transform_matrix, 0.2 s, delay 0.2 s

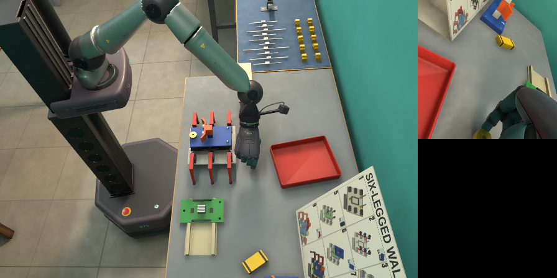R 538 -365 32, 0 0 -100, -26 -96 0, 9, tips 15 29 124, 15 63 125, 7 45 63, -10 42 56, -22 42 51. Base. Camera 426 -919 972, -2 58 -81, 98 -13 -12
matrix: 0.964 -0.264 -0.004 0.538 -0.264 -0.964 0.003 -0.365 -0.004 -0.002 -1.000 0.032; gripper: 0.009; thumb: 0.015 0.029 0.124; index: 0.015 0.063 0.125; middle: 0.007 0.045 0.063; ring: -0.010 0.042 0.056; little: -0.022 0.042 0.051
base: 0.000 0.000 0.000

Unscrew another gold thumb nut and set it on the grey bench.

matrix: 0.965 -0.262 -0.001 0.538 -0.262 -0.965 0.001 -0.365 -0.002 -0.001 -1.000 0.017; gripper: 0.000; thumb: 0.016 0.040 0.121; index: 0.017 0.050 0.121; middle: 0.006 0.045 0.063; ring: -0.011 0.042 0.057
